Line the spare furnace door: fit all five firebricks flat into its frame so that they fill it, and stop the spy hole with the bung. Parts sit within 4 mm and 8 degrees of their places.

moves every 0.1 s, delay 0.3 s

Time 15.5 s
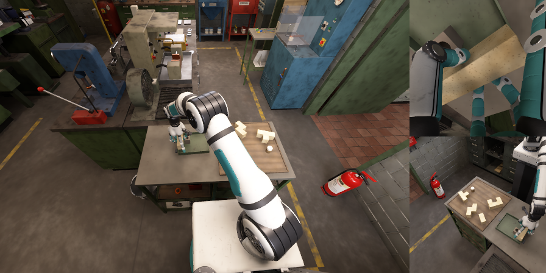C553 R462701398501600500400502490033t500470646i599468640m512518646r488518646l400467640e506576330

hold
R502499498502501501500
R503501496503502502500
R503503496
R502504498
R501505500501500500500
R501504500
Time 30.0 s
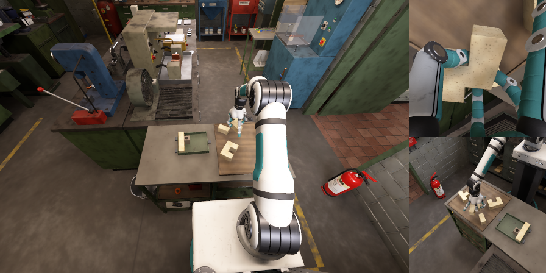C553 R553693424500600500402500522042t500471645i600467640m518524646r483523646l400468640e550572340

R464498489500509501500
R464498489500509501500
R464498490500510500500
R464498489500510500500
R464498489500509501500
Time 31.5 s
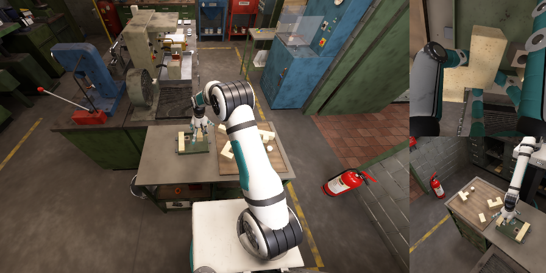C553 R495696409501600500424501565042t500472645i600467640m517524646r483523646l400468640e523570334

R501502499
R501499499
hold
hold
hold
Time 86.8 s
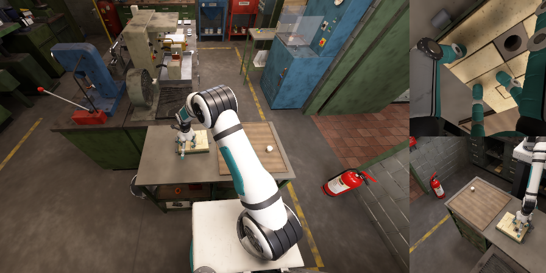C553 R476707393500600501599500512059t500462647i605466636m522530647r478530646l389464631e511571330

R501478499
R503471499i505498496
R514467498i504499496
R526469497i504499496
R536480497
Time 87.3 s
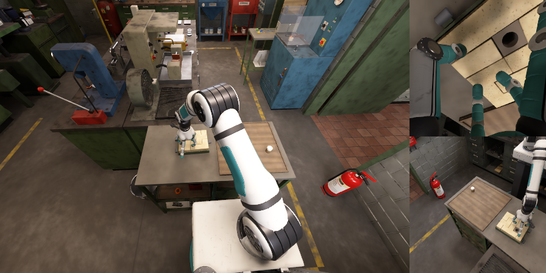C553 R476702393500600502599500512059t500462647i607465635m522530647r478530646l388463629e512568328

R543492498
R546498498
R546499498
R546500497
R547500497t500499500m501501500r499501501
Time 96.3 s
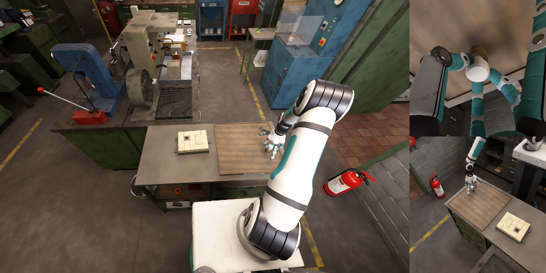C553 R610706387500600500599500512028t500478646i600467640m513518646r487517646l408470644e580566328

R500493500
R500494500
R499494499
R499493499
R500493499
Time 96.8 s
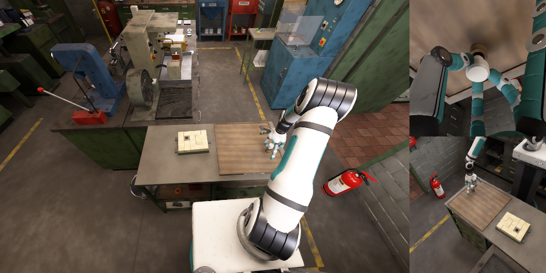C553 R610703387500600500599500512028t500478646i600467640m513518646r487517646l409470645e579564326

R500495499
hold
hold
R500494499
R499488499
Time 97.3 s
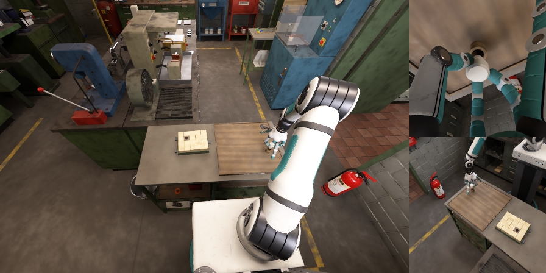C553 R610700387500600500599500512028t500478646i600467640m513518646r487517646l409470645e579562325

R493482500
R485480501
R473486503
R462494505
R456499506
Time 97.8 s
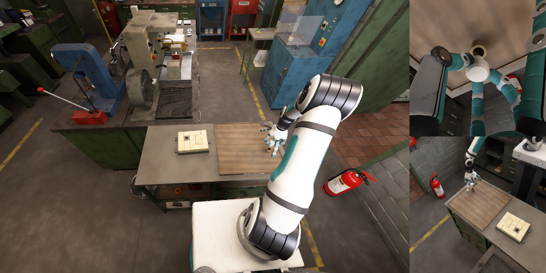C553 R608695387500600501599500512028t500478646i600467640m513518646r487517646l409470645e577560324

R456499505
R457498504
R458498504
R458499505
R458500506
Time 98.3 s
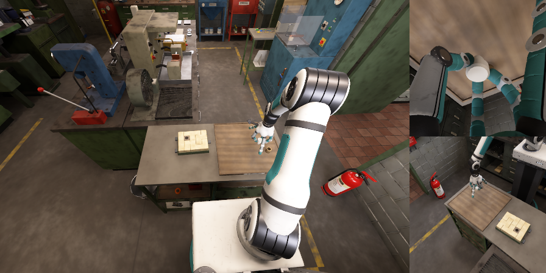C553 R590693390501600500599499511028t500478646i600467640m513518646r487517646l409470645e567556324

R458499506
R457499506
R457499505
R457499505
R457499505
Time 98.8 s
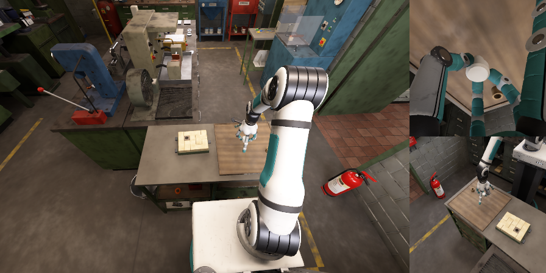C553 R564693394501600500599499511028t500478646i600467640m513518646r487517646l409470645e556555325

R458499506
R458499506
R458498505
R458498505
R459498506
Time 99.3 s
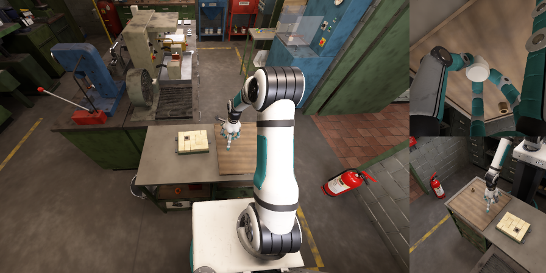C553 R543693397501600500599499512028t500478646i600467640m513518646r487517646l409470645e545556327

R459500505
R459500505
R458499506
R458499505
R459498505
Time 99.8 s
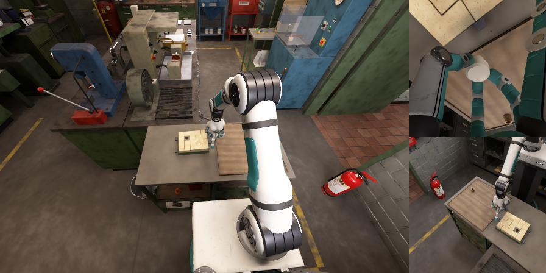C553 R520693400501600500599499511028t500478646i600467640m513518646r487517646l409470645e535559328

R459498505
R459499506r509490493
R459500506
R458499506
R460500505
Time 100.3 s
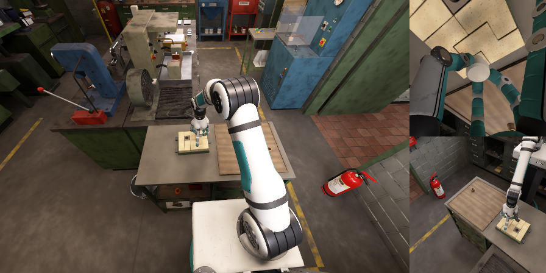C553 R495692404501600500599499511028t500478646i600467640m513518646r487517646l409470645e524564330

R469508503
R480515502
R491515501
R497511499
R501505499
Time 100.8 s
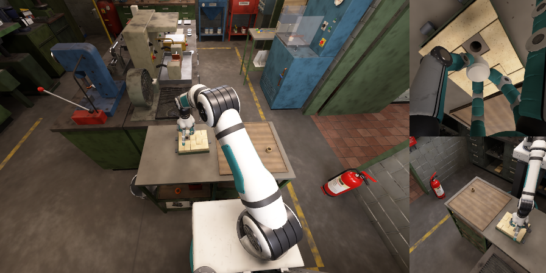C553 R476694407501600500599499512028t500478646i600467640m513518646r488517646l409470645e514573332

hold
R501499499
hold
hold
hold
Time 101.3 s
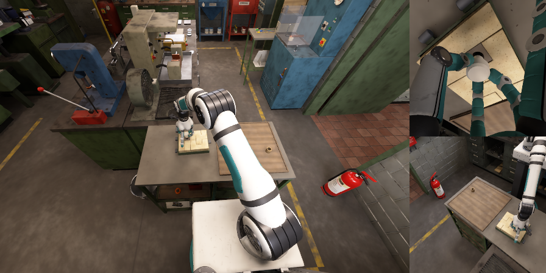C553 R473700408500600500599500512028t500478646i600467640m513518646r488517646l409470645e512577334

hold
R502498499
R503498499
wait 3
R501500499
R500502499
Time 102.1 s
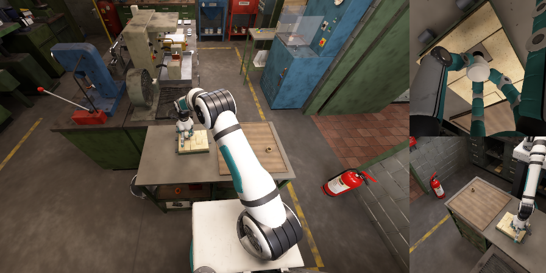C553 R474700407500600500599500512028t500478646i600467640m513518646r488517646l409470645e512577334

R500503499
R500503498
R501504498
R501505499m491486492r508490494
R501505500
R501504499
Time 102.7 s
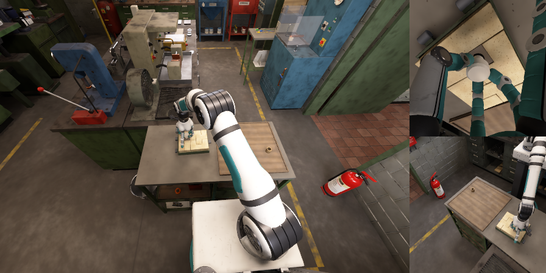C553 R473701407500600500599500512028t500478646i600467640m513518646r488517646l409470645e511578334

R501504499
R501504499
R501505499
R501505499
R501504499
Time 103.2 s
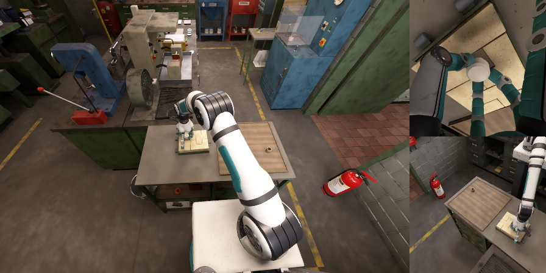C553 R473705407500600500599500512028t500478646i600467640m513518647r488517646l409470645e511580335

R501502499
R502502499
R502503499
R501499499
hold
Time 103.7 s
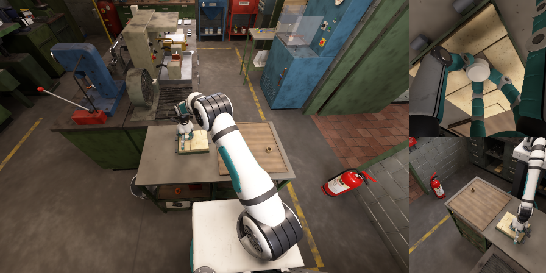C553 R473707408500600500599500512028t500478646i600467640m513517646r488517646l409470645e511582336

R501499499
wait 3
Rt500510495m494492496r504494497
R501498499t500502499m499499499r501499499
Rt500499500m500501500r500501500
hold
Rt500499500m501500500r500501500
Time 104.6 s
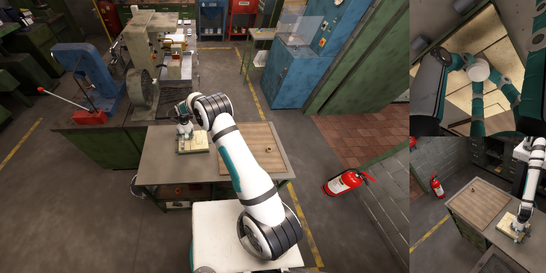C553 R473707408500600500599499512028t500477646i600467640m513518647r487517646l409470645e511582336

Rm501501500r499501500
Rt500496499m503503499r498503499
Rt500492500i506498496m506508500r495506500l490497494
Rt500489500i509497493m507510500r493509500l484495490
Rt500493500i509497493m505507500l484495489
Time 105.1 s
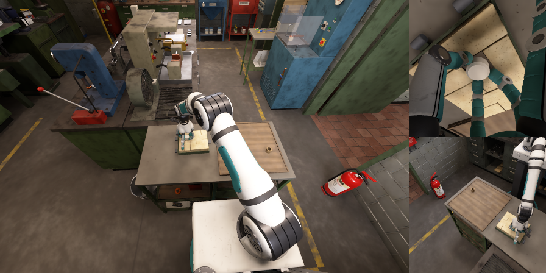C553 R473707407500600500599500512033t500475646i600467640m515520647r486519646l409470645e511582336

Rt500497500i507498494l490497492
Rl495499496
Ri504499496
Rl496499497
Rl496499496
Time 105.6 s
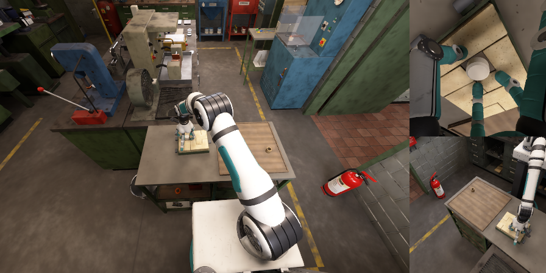C553 R473707407500600500599500512055t500465646i608465634m521529646r479528646l395466636e511582336

Rl496499496
R501498499i506498494
R501495499
R501492498
R501487498i504499496
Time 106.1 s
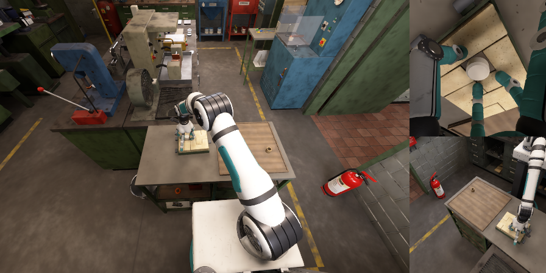C553 R473707407500600500599500512055t500465646i608465634m521529646r479529646l390464631e511582336

R501482499t500497500m501502500r498502500
R501477500t500496500m502503500r498503500
R502474499t500498500m501502500r499502500
R503474497t500496500m502504500r498504500
R504474497t500498500m501502500r498502500
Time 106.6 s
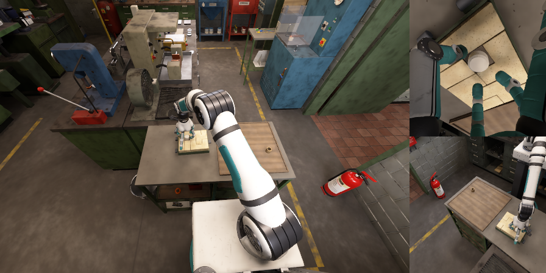C553 R473701407500600500599500512058t500463646i610464632m522530646r478530646l387464629e511578334

R506474496t500495500m503504500r497504500
R508474495t500498500m501502500r499502500
R509475494t500495500m503504500r497504500
R509475494t500498500m501502500r499502500
R509476493t500495500m503504500r497504500
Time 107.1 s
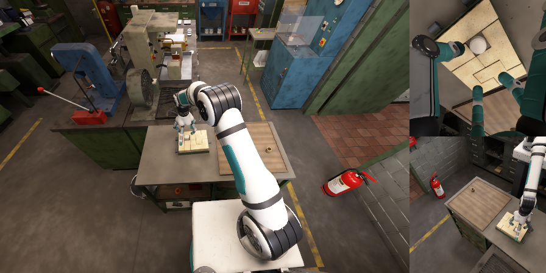C553 R475687406500600501599500512068t500458646i610464632m525534646r475534646l387464629e514570330

R509475493t500498500m501501500r499502500
R509475493t500496500m503504500r497504500
R508476494t500499500m501502500r499502500
R508478494t500496500m503504500r497504500
R507481495t500498500m501501500r499501500
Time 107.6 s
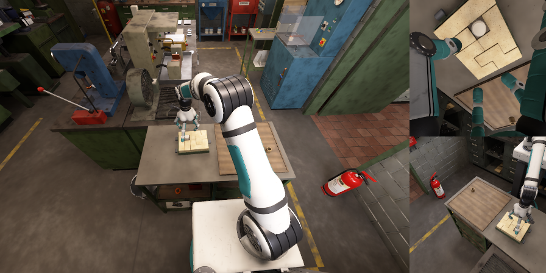C553 R479674403500600501599500512078t500453646i610464632m527538646r473538646l387464629e518561324

R506486495t500495500m503504500r497504500
R504491497t500493500m504506500r496505500
R502495498t500490500m506508500r494508500
Rt500489500m507509500r493509500
Rt500489500m507509500r493509500
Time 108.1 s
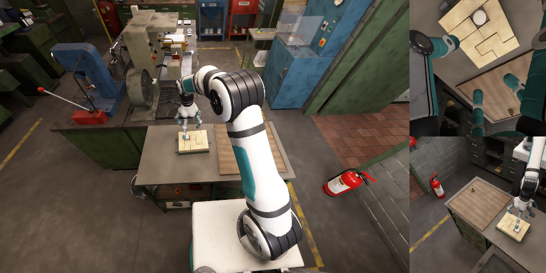C553 R482665401500600500599500512088t500448646i610464632m530542646r470542646l387464629e521554320

Rt500489500m507509500r493509500
Rt500489500m507509500r493509500
Rt500489500m507510500r493510500
Rt500489500m507510500r493510500
Rt500490500m507509500r493509500
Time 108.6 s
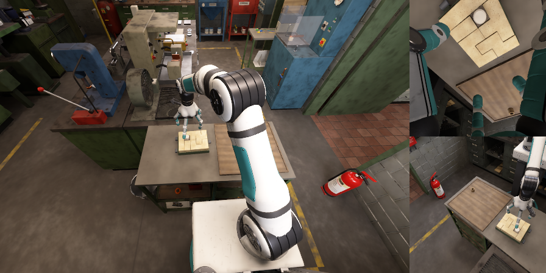C553 R482664401500600500599500512121t500431647i610464632m540555647r460555647l387464629e521554319

Rt500491501m506509500r493509500
Rt500494501m505507500r495507500
Rt500495500
hold
hold
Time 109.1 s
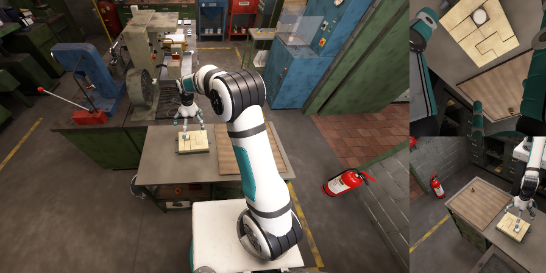C553 R482664401500600500599500512158t500414647i610464632m551570647r448570647l387464629e521554319

hold
hold
hold
hold
hold
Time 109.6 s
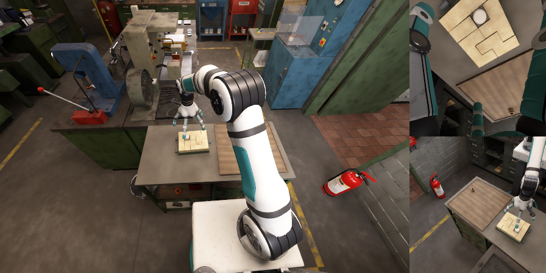C553 R482664401500600500599500512158t500410647i610464632m553573647r447573647l387464629e521554319

hold
hold
hold
hold
hold
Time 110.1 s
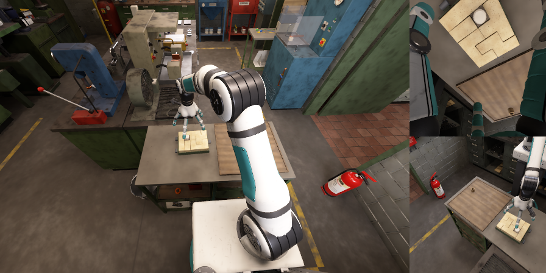C553 R482664401500600500599500512158t500410647i610464632m553573647r447573647l387464629e521554319

done
